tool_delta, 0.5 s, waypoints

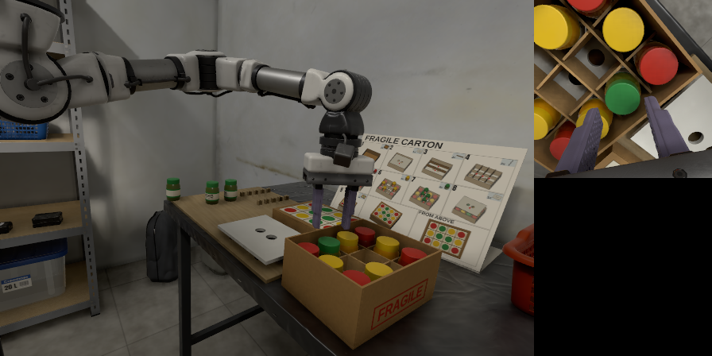R 128 178 460, 0 100 0, -100 0 -4, 43. Base. Camera 302, 1 22 98, 100 -6 0

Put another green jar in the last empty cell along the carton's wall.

R436543477499500480511
